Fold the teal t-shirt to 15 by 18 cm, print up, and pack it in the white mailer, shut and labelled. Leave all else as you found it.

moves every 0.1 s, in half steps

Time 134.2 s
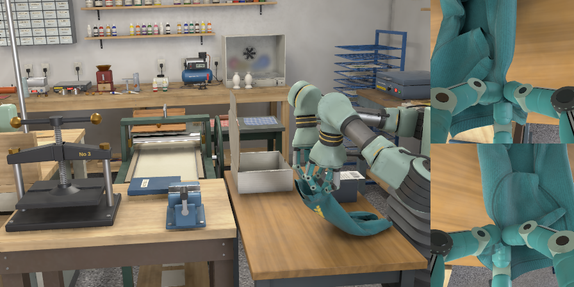C516 R563618570504597476491476403002t500490643i508504642m493503642e584584646 L567617547496597523542523412002t500510643i507496642m492496643e605590480

R528450517 L524448516
R526450517500502500500 L524448516
R524452516500502500500 L522450516500502500500
R524452516 L520452517
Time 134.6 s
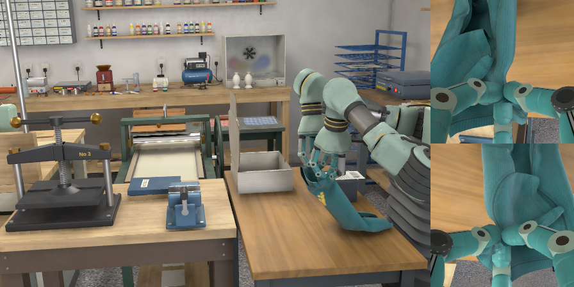C516 R567610573504597476490476403002t500490643i508504642m493503642e585579649 L571609550496597523541523412002t500510643i507496642m492496643e605584482

R522452516500504500500 L519452515500504500500
R522452516 L519450515
R522448518500504500500 L520448517500504500500
R522446518 L518446520
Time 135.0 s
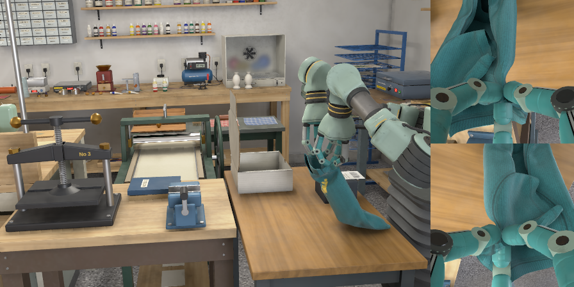C516 R570601576504597476488476404002t500490643i508504642m493503642e587573651 L574600552496597524539523411002t500510643i507496642m492496643e605578484

R523444520500504500500 L518446520500504500500
R521444521 L518444520500504500500
R521444521500504500500 L518444520500504500500
R521442521 L519442521500504500500
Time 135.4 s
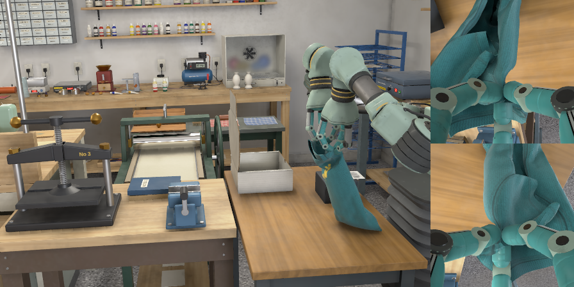C516 R574592579503597476486476404002t500490643i508504642m493503642e589567653 L576591556497597524537523410002t500510643i507496642m491496643e605571488

R521442521500504500500 L519442521
R521442521 L519444521500504500500
R521446521500504500500 L519446521
R520448519 L517448520
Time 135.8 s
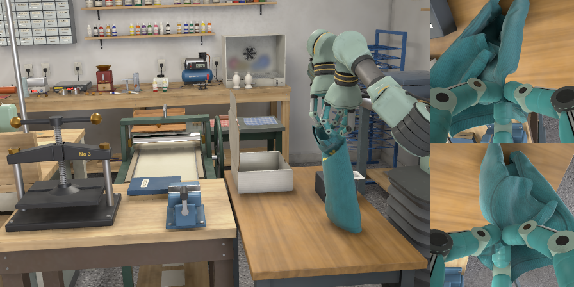C516 R577583583503597476484476404001t500490643i508504642m493503642e593560655 L579582559498597524536523409002t500510643i507496642m491496643e606563492

R518450520500504500500 L516450518500502500500
R518454518 L513452517500504500500
R517458516 L513456515
R515462514500502500500 L513462515
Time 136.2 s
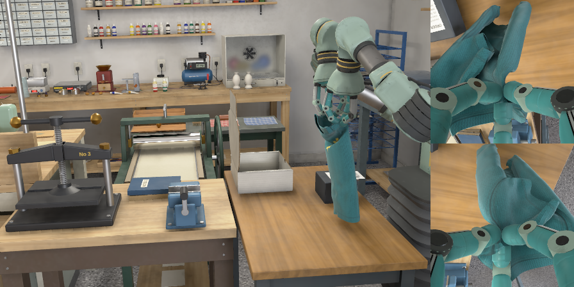C516 R579575586502597476483476404001t500490643i508504642m493503642e596555657 L581574562498597524534523409002t500510643i507496642m491496643e607557496

R512468511 L512468513
R511474509500502500500 L511474509
R509480508 L508480506500502500500
R506486505 L506486505
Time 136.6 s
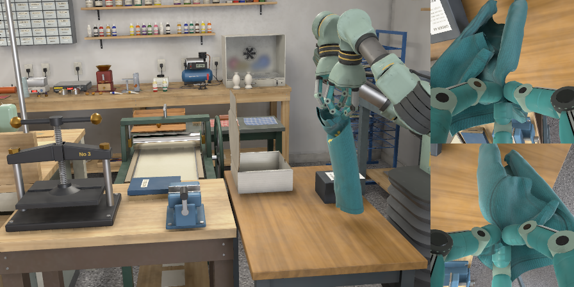C516 R581571588502597476482476405001t500490643i508504642m493503642e598552658 L582570564498597524534523409002t500510643i507496642m491496643e609553498

hold
R504496501
hold
hold
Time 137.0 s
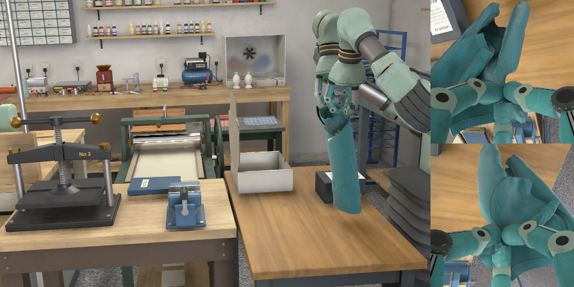C516 R581570588502597476482476405001t500490643i508504642m493503642e598551658 L582569564498597524533523408002t500510643i507496642m491496643e609552499

hold
hold
hold
R502498499
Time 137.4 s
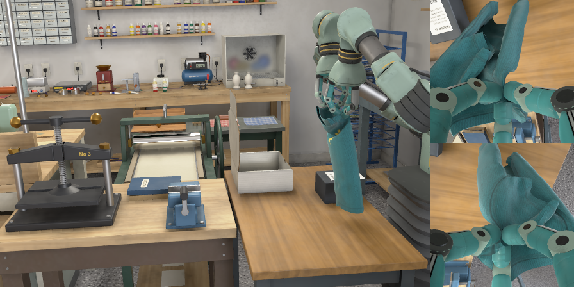C516 R581570588502597476482476405001t500490643i508504642m493503642e598551658 L582569564498597524533523408002t500510643i507496642m491496643e609552499

R501498498
hold
hold
hold
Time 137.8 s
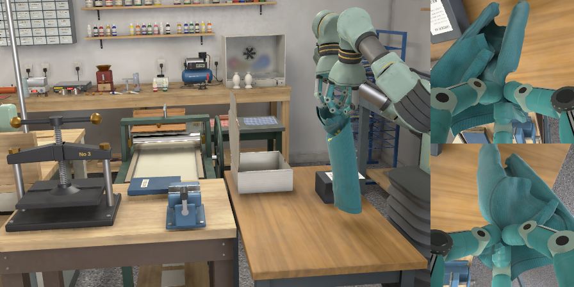C516 R581571587502597476481476405001t500490643i508504642m493503642e598551658 L582570564498597524533523408002t500510643i507496642m491496643e609552499

hold
hold
hold
hold
